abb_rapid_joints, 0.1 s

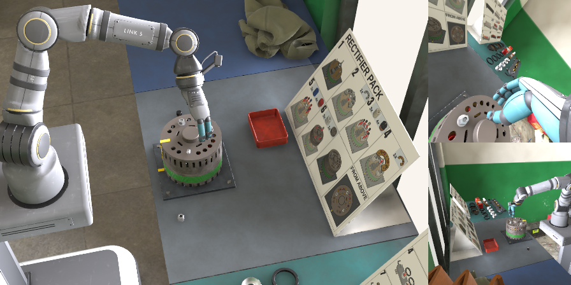R joints 114 -34 108 97 -5 69 89, 471 -30 165, 0 0 -100, 2 -100 0, 23, tips 13 21 105, 20 57 105, 5 57 106. Torso joints 495. Base. Camera 315 -1001 1279, 12 64 -76, 98 -21 -2
MoveAbsJ [114.4,-33.6,107.9,96.8,-5.4,69.1,88.5], vmax, fine, tool0;
g_MoveTo 22.6;
Set_thumb [12.8,21.5,105.1];
Set_index [20.5,56.8,105.4];
Set_middle [5.2,56.6,105.6];
Set_torso [495.0];
Set_base [0.0,0.0,0.0];

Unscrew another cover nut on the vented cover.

MoveAbsJ [120.4,-40.7,110.7,87.8,0.7,78.5,94.5], vmax, fine, tool0;
g_MoveTo 23.0;
Set_thumb [12.7,21.7,105.1];
Set_index [20.0,57.2,105.5];
Set_middle [5.2,57.0,105.7];
